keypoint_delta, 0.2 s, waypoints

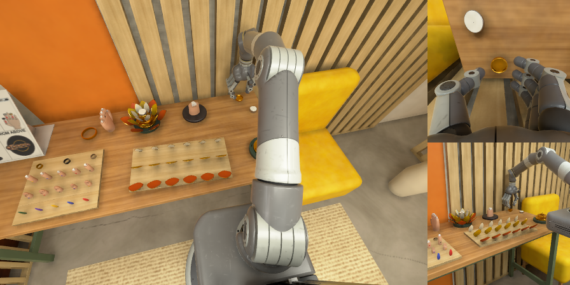R 144 704 812, -1 100 6, -98 0 -17, 58, tips 0 -41 176, 30 39 178, 0 39 178, -30 40 178. Base. Head -10 56. Camera 772, 0 83 56, 100 0 0

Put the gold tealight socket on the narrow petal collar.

R499541502505500500496500500t500500500i500501500m500500500r500500500 E499500
